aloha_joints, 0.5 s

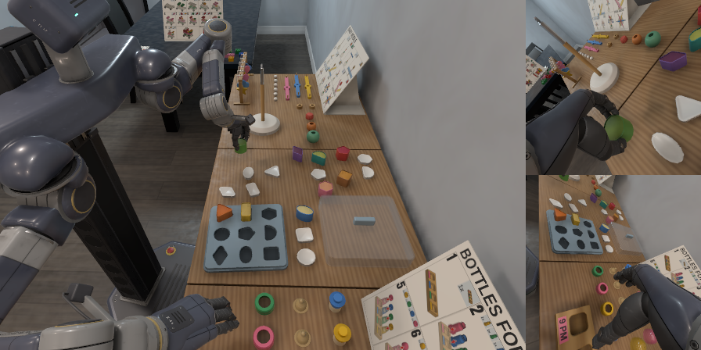R joints 85 81 -63 93 111 -93 -47, 400 -360 212, 0 0 -100, 50 86 0, 96, tips 15 -12 123, 21 106 124, 4 106 125, -13 107 122, -28 104 102. L joints 68 102 -106 140 68 -104 153, 279 322 99, 0 0 -100, -17 -99 0, 40, tips 15 -20 124, 24 -74 125, 6 -75 125, -11 -42 56, -22 -42 51. Torso joints 476. Camera 564 -514 759, -17 71 -68, 97 22 -2
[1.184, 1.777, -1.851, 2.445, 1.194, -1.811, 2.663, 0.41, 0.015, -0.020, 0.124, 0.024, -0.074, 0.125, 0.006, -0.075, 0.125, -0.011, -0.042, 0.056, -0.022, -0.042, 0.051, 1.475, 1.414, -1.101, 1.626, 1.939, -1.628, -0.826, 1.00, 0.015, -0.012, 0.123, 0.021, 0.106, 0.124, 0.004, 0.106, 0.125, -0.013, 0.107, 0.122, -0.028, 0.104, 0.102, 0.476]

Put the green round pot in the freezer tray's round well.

[0.862, 1.754, -1.834, 2.297, 1.250, -1.834, 2.673, 0.26, 0.016, -0.037, 0.121, 0.023, -0.066, 0.124, 0.006, -0.066, 0.123, -0.011, -0.043, 0.056, -0.022, -0.042, 0.051, 1.478, 1.408, -1.106, 1.629, 1.934, -1.624, -0.830, 1.00, 0.015, -0.012, 0.123, 0.021, 0.106, 0.124, 0.004, 0.106, 0.125, -0.013, 0.107, 0.122, -0.028, 0.104, 0.102, 0.480]
